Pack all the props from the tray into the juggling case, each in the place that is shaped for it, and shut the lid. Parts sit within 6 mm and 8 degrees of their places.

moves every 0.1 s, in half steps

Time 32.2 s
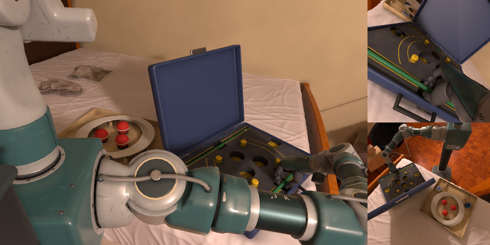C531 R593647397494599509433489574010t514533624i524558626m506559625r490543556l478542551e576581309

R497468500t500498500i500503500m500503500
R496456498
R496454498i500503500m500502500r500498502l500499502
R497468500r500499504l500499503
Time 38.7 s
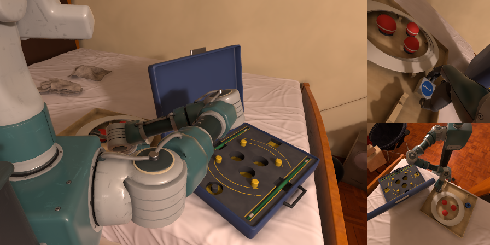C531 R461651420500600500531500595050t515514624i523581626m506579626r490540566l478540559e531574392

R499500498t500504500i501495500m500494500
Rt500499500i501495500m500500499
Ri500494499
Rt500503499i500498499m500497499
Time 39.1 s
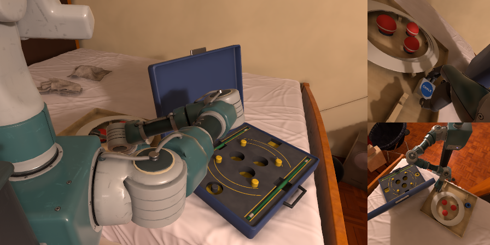C531 R461651421500600500531500595048t515513624i524576626m506577625r490540566l478540559e532574392

Rt501510499i499498499m500494499r500500498l501500499
Rt501513498i499497499m500493499r500500497l501500497
R499496498t501512499i499496500m500495499r500500497
R499480496r500500497l501500498
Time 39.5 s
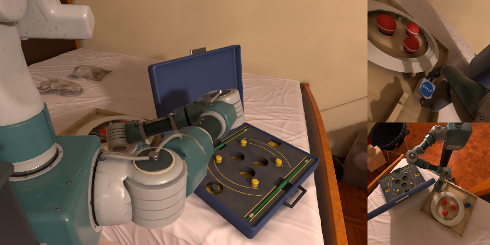C531 R461651420500600500531500595046t515515624i523577625m506576625r490540563l479540557e532574392

R504462492498502501500t500510499i500495500m500494499r500500497l500500498e512474495
R522452474493510504500r500500497l500500498
R544452453485520504500
R561456436480526507500r500501497l500501498
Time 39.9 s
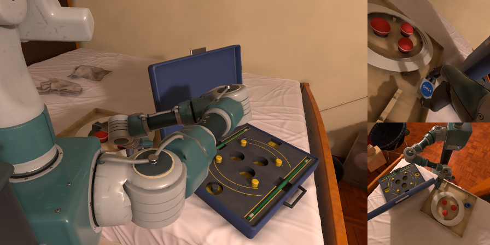C531 R466643416498600495538505592046t515515624i524577626m507576625r490540560l479540555e537569389

R570460428478528511500
R581466432478526511500
R592468444481524511500r500501498l500501498e593484409
R601474468485518507500
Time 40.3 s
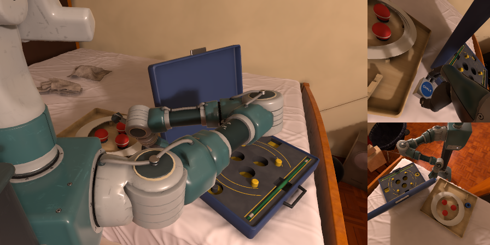C531 R482635402488598482553521582046t515515624i524577626m507576625r490541558l478541552e554567375

R608478488491514505500
R610484510494508502500r499501499
R611486527499506498500
R609490540502504496500
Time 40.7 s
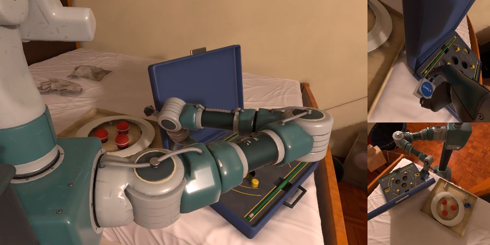C531 R504632403484596479558526577046t515515624i524577626m507576625r490542556l478542551e569567353

R608494545505504496500
R606498549506504495500
R605500553506504495500
R601500556508504494500
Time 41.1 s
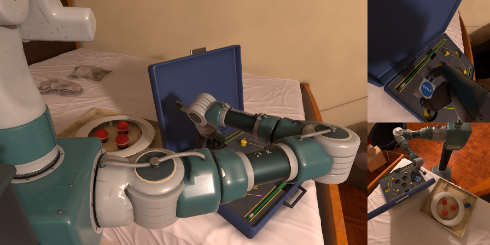C531 R526631413486597482560523576046t515515624i524577626m507576625r490542556l478542551e573569341

R599500556508504494500
R599500553508504494500
R599500553508504494500
R596500553508504494500
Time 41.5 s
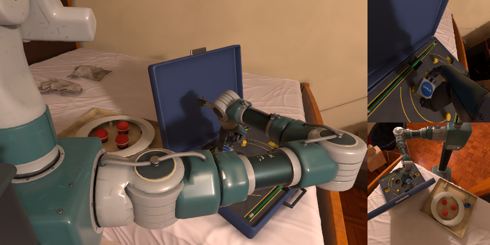C531 R547632425490599487563517576046t515515624i524577626m507576625r490542556l478542551e574569338

R595502554508504494500
R593502555508506494500
R596502555509506492500
R597500557509506492500
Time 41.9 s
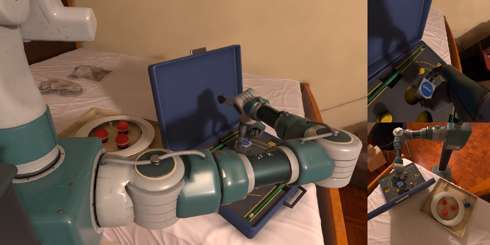C531 R567633436493599491566511574046t515515624i524577626m507576625r490542556l478542551e573570341

R600502554508508494500
R599502556508508494500
R597502557508508494500
R589504553508508494500
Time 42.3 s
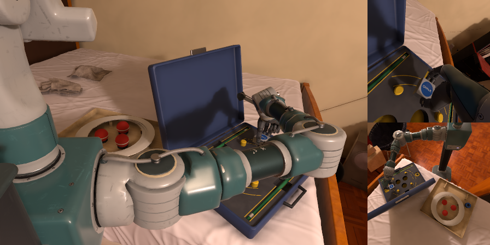C531 R589634448497600496570505571046t515515624i524577626m507576625r490542556l478542551e571571349

R583508546508508494500
R564512533506506495500
R542512522505504496500e478488545
R517512511
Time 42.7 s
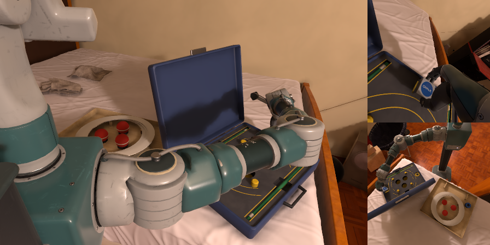C531 R603637455499600499573502568046t515515624i524577626m507576625r490542556l478542551e566572358

R504510505
R496512498
hold
hold
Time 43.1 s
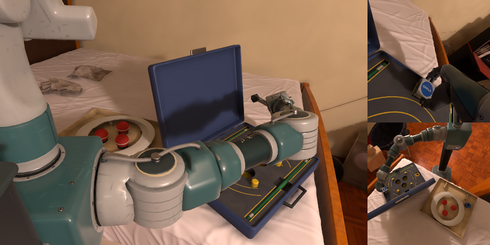C531 R604639456500600500574500568046t515515624i524577626m507576625r490542556l478542551e565571360

hold
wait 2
Rt501510499m499493498r500501500
hold
hold
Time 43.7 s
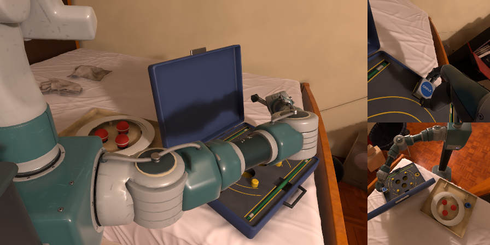C531 R604639456500600500574500568046t516515624i524576626m506575625r490543556l478542551e565571360

R500504497
R503510497500498500500
R502514499
R499512498
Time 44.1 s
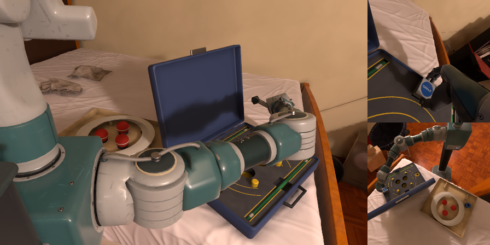C531 R605641456500600500573500568046t516515624i524576626m506575625r490543556l478542551e564572361

R498508494502498499500
R497502490
R496502493500500500500
R499502498
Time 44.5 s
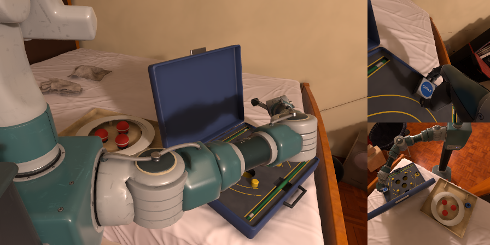C531 R605642456500600500572500569046t516515624i524576626m506576625r490543556l478542551e565572360

hold
R499500498
hold
R497498497
Rt499510499m500494498
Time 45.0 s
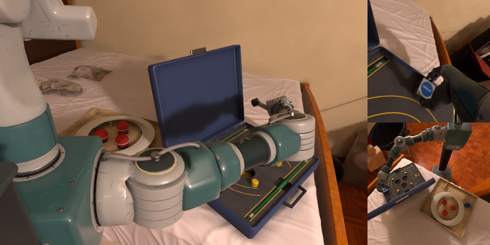C531 R605643456500600500573500569046t516515624i524576626m506575625r490543556l478542551e564573361

hold
Rt499508500i500497500m500495499
R497496497t500503500i500499500m500498500
R497492497t501500500i500501500m500501500
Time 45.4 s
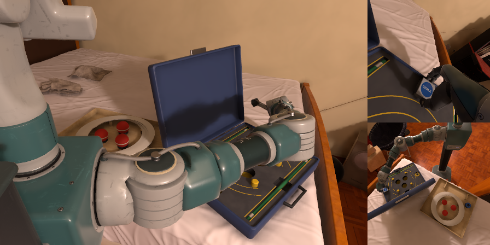C531 R605643456500600500573500569047t515514625i524576626m506576625r490543556l478542551e564573361

R496490495t501499500i500502500m500501500
R496488495t501499500i500502500m500502500
R496474495t500498500i500503500m500503500
R491460495t500496500i500506500m500506500r500499502l500499501
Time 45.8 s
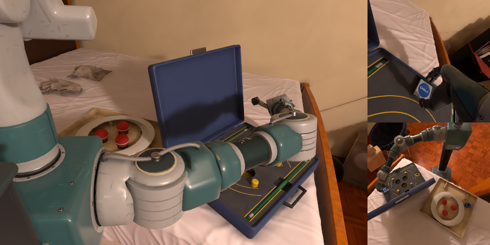C531 R605640456500600500573500569051t516513625i524579626m506578625r490543556l478542551e565572360

R463460490500498500500t500497500r500500504l500499504
R429468484500496500500r500498505l500499503
R403472474498494501500r500499503l501499505
R391472466497494503500r500500502
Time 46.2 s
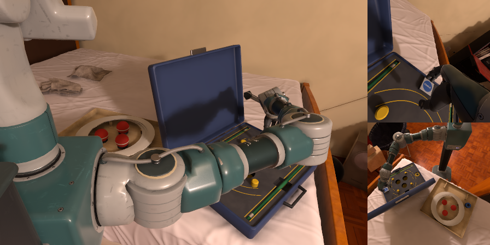C531 R593634453500600500571500570058t516510625i524584626m506583625r490541561l478540555e569569353

R389472460r500500502l501499504
R389472460497496503500r500500502
R390472456r500500502
R391472450497496503500t499501500r500500502
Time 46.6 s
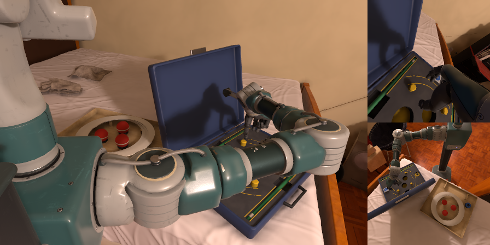C531 R571628445499600499569502572059t516510625i524584626m506583625r490541564l479539559e572568346

R390474443495498504500
R393474441495498504500r500499501
R396474441495498504500r500499501
R399472441495498504500
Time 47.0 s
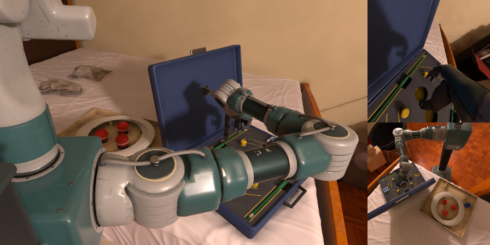C531 R549622434498600497568504573058t515510625i524584626m506583625r490541565l479539559e573568343

R400474443495498504500
R402474442495498504500
R401474437495498504500
R398472437e488472523
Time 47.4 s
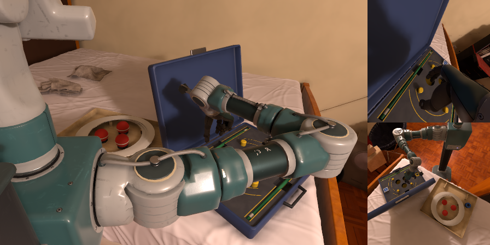C531 R530617423496600495567506574058t515510625i524584626m506583625r490540566l479539559e572567345

R395474437495498504500
R394474442495496504500
R391480448494494502500
R389480457496494501500
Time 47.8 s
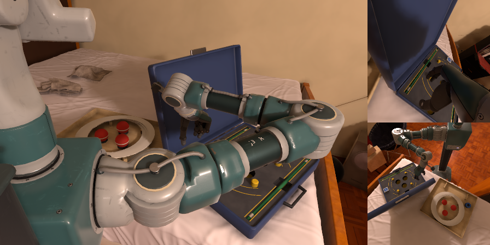C531 R509612411494600494565509575058t515510625i524584626m506583625r490540566l479539559e568561354

R382480465496492501500e444466586
R379482474497490503500e431462589
R379488486498486501500e423466588
R382496499498484501500e414478585
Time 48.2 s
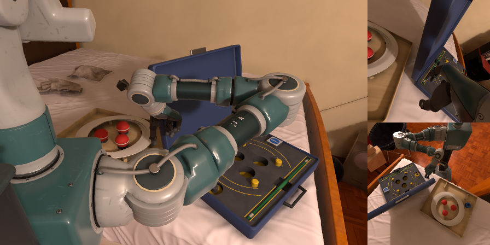C531 R485609406494600492560510580058t515510625i524584626m506583625r490540566l479539559e554554373

R385506518500480500500e411484577
R388510534500480500500
R395516549502478499500
R401522559503476500500
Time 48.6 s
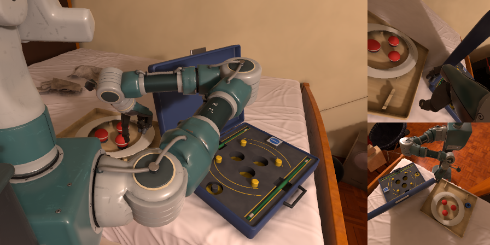C531 R463611413496600491548510587058t515510625i524584626m506583625r490540566l479539559e535552388

R407526567506476501500
R411528572506476501500e427514535
R415528576504476499500e431512529
R419530581506476498500
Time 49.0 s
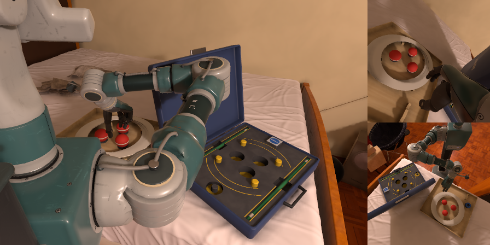C531 R445616428498600493533508594058t515510625i524584626m506583625r490540566l479539559e519555396

R426532586507476499500
R430536587508476501500
R435538588507476502500e440532516
R437540587506476501500e438530513
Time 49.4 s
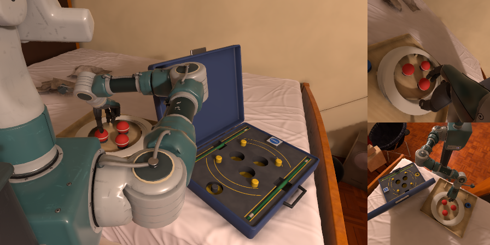C531 R430624445500600496517504599058t515510625i524584626m506583625r490540566l479539559e506560400

R440538584507478499500e440534509
R446538579507480499500e440538506
R459534563506484501500e449534504
R475532545504490502500e463530502
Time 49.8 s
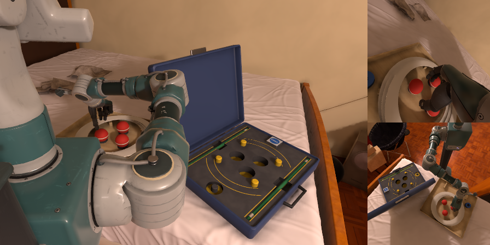C531 R419632461501600498502502600058t515510625i524584626m506583625r490540566l479539559e493567402

R489528525504494502500e480522501
R498526510
R500512500
R500504497
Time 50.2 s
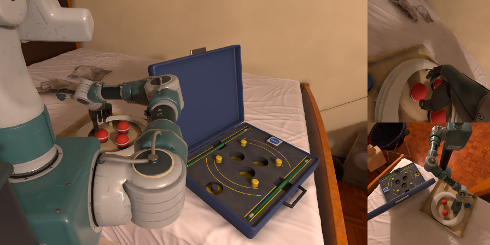C531 R417636464500600499500501600058t515510625i524584626m506583625r490540566l479539559e490570402

hold
hold
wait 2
R500500500
hold
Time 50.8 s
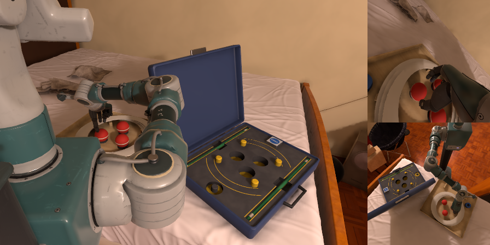C531 R417637464500600500500500600058t515510625i524584626m506583625r490540566l479539559e491570402

R500500500
hold
hold
R499518498t500497500i500503500m500504500
R499538498t500493500i500507500m500507500
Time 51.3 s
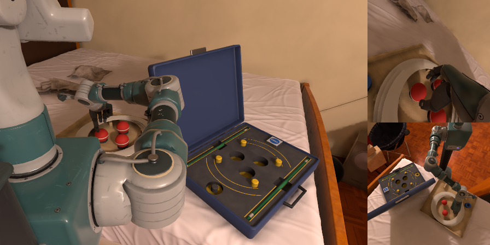C531 R418638465500600500500500600059t515510625i524585626m506584625r490540566l479539559e491571402

R496552498
R496548501m500504500
R496540498
R499528498
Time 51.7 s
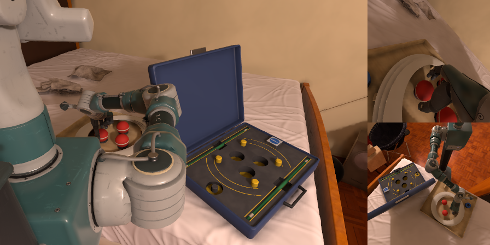C531 R417647465500600500500500600072t515504625i524591626m506590625r490540566l479539559e489577401

R500514497
hold
hold
hold
Rt500504500i500497500m500495500
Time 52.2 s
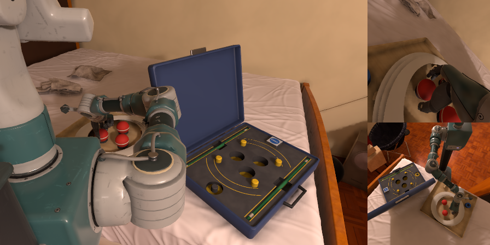C531 R417649465500600500500500600072t515504625i524590626m506590625r490540566l479539559e489578401

hold
Ri500497500m500495500
Rt500503500i500496500m500495500
Rt500503500m500495500
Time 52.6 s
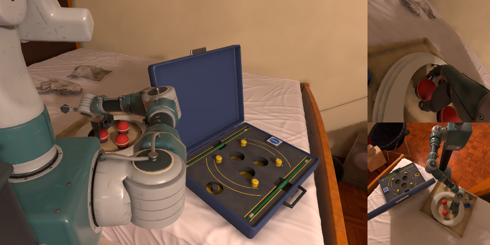C531 R417649465500600500500500600061t515508625i524586626m506583625r490540566l479539559e489578401

Rt500503500i500496500m500495500
Rt500503500i500496500m500495500
Rt500504500i500496500m500495500
Rt500499500i500495500m501500500
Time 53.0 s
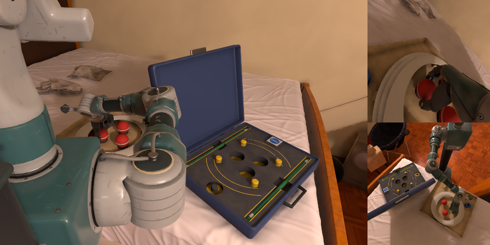C531 R417649465500600500500500600055t515510625i524581626m506579626r490540566l479539559e489578401

Ri500495500m500501500
Ri500494500
Rt500505500i500499500m500497500
Rt501510499i499499499m500495499r500500497l500500498
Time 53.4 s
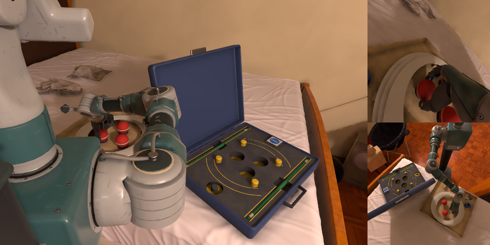C531 R417649465500600500500500600054t515509625i524579626m506579625r490540566l479539559e489578401

Rl501500497
Ri499496499m500495499r500500497
R500488497i500495500r500500497l501501497
R499470496t500507500e501478502
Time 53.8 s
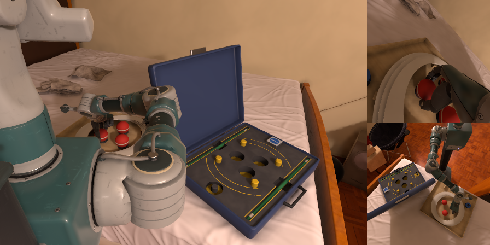C531 R417648465500600500500500600053t515511624i524579625m506578625r490540561l479540555e489578401

R510458487500502500500r500500497l500500498
R527456467500504500500m500496499r500501497l500500498
R546462446499506498500
R560460432497508500500
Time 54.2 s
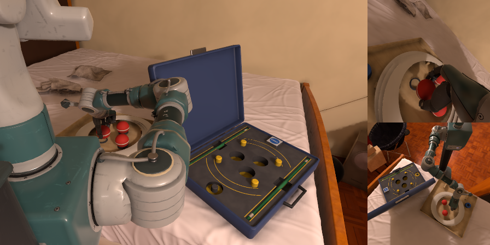C531 R424640457500600500503500600053t515510624i524578626m506578625r490541558l479540553e497571402

R567464421494508499500r500501499l500501499
R571468417494508499500e582470486
R572470414492508499500e578466481
R572470414492508499500
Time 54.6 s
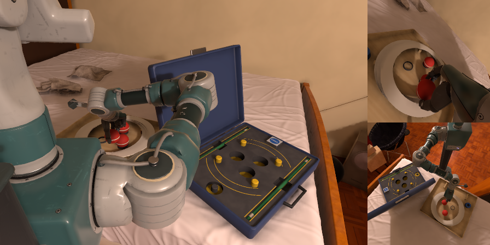C531 R438634441499600496509504600053t515510624i524578626m506578625r490542558l478541552e514565399

R570468415490508501500
R569470414490508501500
R569472414489506499500e571478467
R569474417489506499500
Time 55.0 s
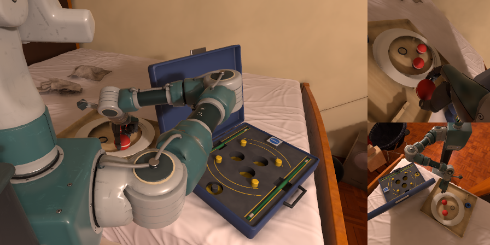C531 R452628424498599490513510599053t515510624i524578626m506578625r490542558l478541552e529561393

R574472423487506500500
R582474426487506500500
R590476433487504500500
R596480440488504502500
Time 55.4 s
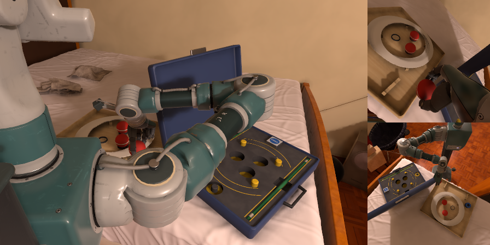C531 R469623409497598483517518597053t515510624i524578626m506578625r490542558l478541552e546559381

R605484454490504501500e598506402
R609488469492504499500e595508392
R612492484494504499500e584518385
R612496497e570522384
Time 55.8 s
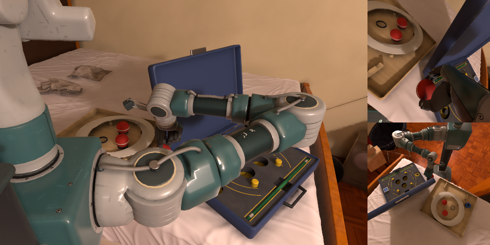C531 R492621404495597478520522595053t515510624i524578626m506578625r490542558l478541552e564561360

R613500507499502498500
R611502514502504499500
R609506518504504499500
R607510522506504498500
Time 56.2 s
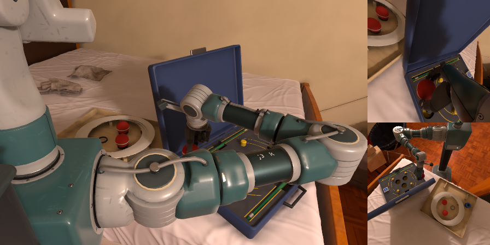C531 R515622407495598480522521595053t515510624i524578626m506578625r490542558l478541552e574567339

R607512525506504498500
R606514524507504496500
R607514525510502497500
R607514528510502497500
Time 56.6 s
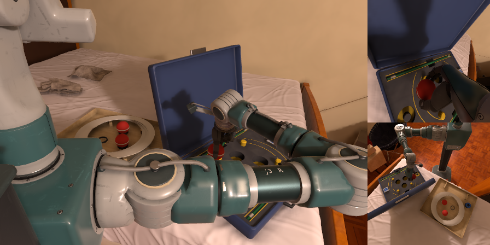C531 R537625412496599485524516596053t515510624i524578626m506578625r490542558l478541552e576571326

R607514531510504497500
R605512529510506497500
R605512529510506497500
R605512529513504497500
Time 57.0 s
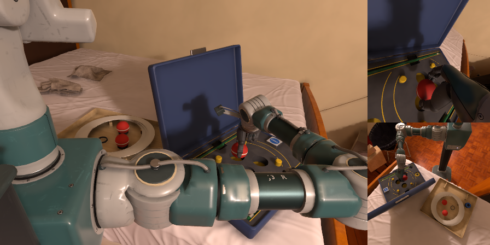C531 R559628419497600491527509596053t515510624i524578626m506578625r490542558l478541552e577571320

R602512529512504495500e499508490
R597512526512504495500
R580512521510504497500
R558514517509504498500
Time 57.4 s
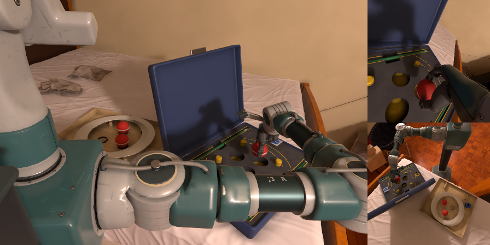C531 R578631425499600498530502595053t515510624i524578626m506578625r490542558l478541552e577572319

R532518510506502498500
R513520503
R502516499
hold
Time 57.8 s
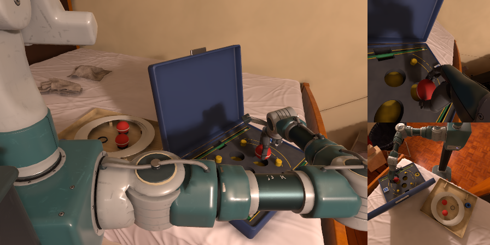C531 R581635426500600500530500595053t515510624i524578626m506578625r490542558l478541552e577572320

hold
R497498497
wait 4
R496496498
hold
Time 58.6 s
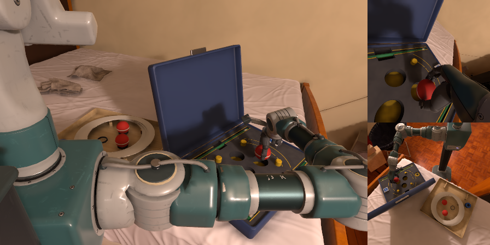C531 R581635426500600500530500595053t515510624i524578626m506578625r490542558l478541552e577572320

hold
hold
R500512500
R503526503
R501536502
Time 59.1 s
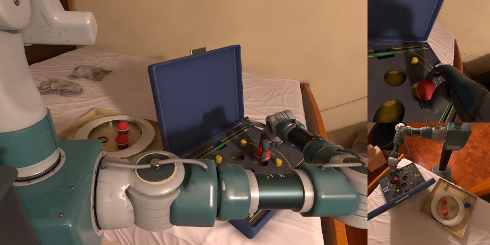C531 R582639426500600500530500595053t515510624i524578626m506578625r490542558l478541552e577572321

R500534500
R500530497
R500520497
R497510497
